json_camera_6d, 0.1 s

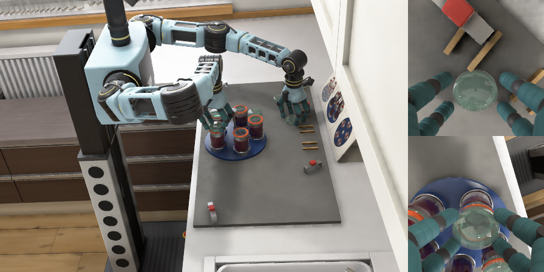R 41 -38 1638, 9 80 59, -90 -18 39, 36, tips 19 -26 131, 19 26 131, -19 26 131, -19 -26 131. L 322 -70 1782, 9 80 60, 57 45 -69, 48, tips 19 32 131, 19 -32 131, -19 -33 131, -19 32 131. Base. Camera 1064, -9 -80 -59
{"right": {"position": [0.041, -0.038, 1.638], "rotation": [-0.420, 0.573, -0.704, -0.903, -0.183, 0.389], "gripper": 0.036, "thumb": [0.019, -0.026, 0.131], "index": [0.019, 0.026, 0.131], "middle": [-0.019, 0.026, 0.131], "ring": [-0.019, -0.026, 0.131]}, "left": {"position": [0.322, -0.070, 1.782], "rotation": [0.818, -0.403, 0.411, 0.568, 0.448, -0.691], "gripper": 0.048, "thumb": [0.019, 0.032, 0.131], "index": [0.019, -0.032, 0.131], "middle": [-0.019, -0.033, 0.131], "ring": [-0.019, 0.032, 0.131]}, "base": [0.000, 0.000, 0.000]}

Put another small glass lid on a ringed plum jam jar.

{"right": {"position": [0.040, -0.036, 1.640], "rotation": [-0.420, 0.573, -0.704, -0.903, -0.182, 0.390], "gripper": 0.021, "thumb": [0.019, -0.022, 0.130], "index": [0.019, 0.020, 0.129], "middle": [-0.019, 0.019, 0.129], "ring": [-0.019, -0.020, 0.130]}, "left": {"position": [0.323, -0.066, 1.784], "rotation": [0.818, -0.402, 0.411, 0.567, 0.443, -0.694], "gripper": 0.049, "thumb": [0.019, 0.032, 0.131], "index": [0.019, -0.032, 0.131], "middle": [-0.019, -0.032, 0.131], "ring": [-0.019, 0.033, 0.131]}, "base": [0.000, 0.000, 0.000]}
